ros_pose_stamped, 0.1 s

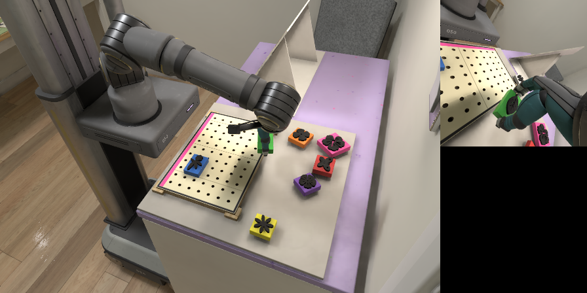R 488 -63 87, 1 0 -100, -34 94 0, 53, tips 13 7 105, 17 72 105, 3 72 105. Camera 645 -577 608, -34 62 -70, 91 41 -7
pose: {position: {x: 0.4882, y: -0.0627, z: 0.0871}, orientation: {x: -0.173, y: 0.985, z: -0.001, w: 0.004}}
gripper: {position: 0.0526}
thumb: {thumb_x: 0.0133, thumb_y: 0.0068, thumb_z: 0.1048}
index: {index_x: 0.0174, index_y: 0.0720, index_z: 0.1054}
middle: {middle_x: 0.0030, middle_y: 0.0722, middle_z: 0.1052}

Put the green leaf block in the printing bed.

pose: {position: {x: 0.4526, y: -0.0320, z: 0.0877}, orientation: {x: -0.386, y: 0.922, z: -0.001, w: -0.002}}
gripper: {position: 0.0377}
thumb: {thumb_x: 0.0141, thumb_y: 0.0268, thumb_z: 0.1027}
index: {index_x: 0.0173, index_y: 0.0597, index_z: 0.1044}
middle: {middle_x: 0.0031, middle_y: 0.0639, middle_z: 0.1042}
